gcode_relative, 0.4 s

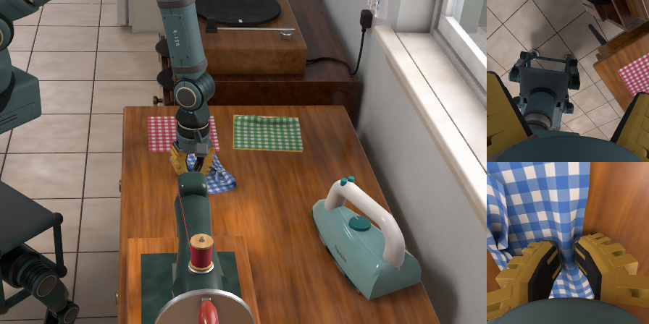R 309 -515 12, 0 0 -100, -88 47 0, 15. L 529 -84 302, 0 0 -100, 0 -100 0, 87. Camera -801 -1475 978, 68 50 -54, 62 -78 6

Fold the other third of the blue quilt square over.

T1 G91 G1 X-0.7 Y0.0 Z-0.3 A0.0 B-0.1 C0.0 S4.3
